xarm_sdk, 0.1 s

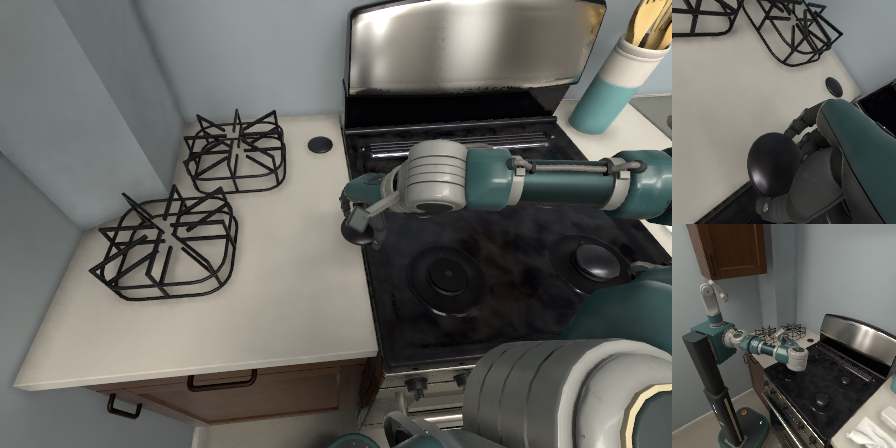R 399 -264 88, 0 1 -100, 100 8 0, 48, tips 15 4 124, 15 89 125, 6 45 63, -10 43 56, -22 42 51. Base. Head -31 52. Camera 116 -44 555, 53 -31 -79, -51 -86 0
arm.set_servo_cartesian([399.1, -263.8, 88.4, 180.0, -0.5, 94.6])
arm.set_gripper_position(424)
arm.move_thumb(15.3, 4.2, 124.1)
arm.move_index(14.6, 88.9, 125.1)
arm.move_middle(6.2, 45.3, 62.8)
arm.move_ring(-9.9, 42.8, 56.4)
arm.move_little(-22.1, 41.6, 51.5)
base.move(0.0, 0.0, 0.0)
head.move(-30.7, 52.0)

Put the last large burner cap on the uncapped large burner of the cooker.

arm.set_servo_cartesian([363.8, -303.6, 94.9, 180.3, -0.1, 99.3])
arm.set_gripper_position(292)
arm.move_thumb(15.8, 17.4, 124.1)
arm.move_index(15.8, 76.4, 125.2)
arm.move_middle(6.2, 44.5, 63.2)
arm.move_ring(-10.0, 42.5, 56.4)
arm.move_little(-21.7, 41.5, 52.1)
base.move(0.0, 0.3, 0.0)
